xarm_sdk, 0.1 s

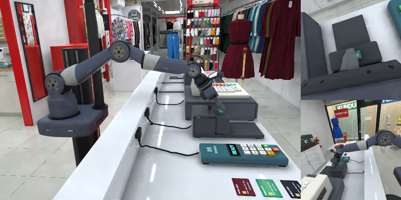R 79 795 126, -1 60 -80, 100 1 0, 0. Camera 1143 609 482, -95 -13 -29, -13 99 -4
arm.set_servo_cartesian([79.3, 795.2, 126.1, -179.8, -36.7, 90.3])
arm.set_gripper_position(0)

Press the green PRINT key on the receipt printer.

arm.set_servo_cartesian([79.1, 794.8, 135.0, -179.8, -36.6, 90.3])
arm.set_gripper_position(1)
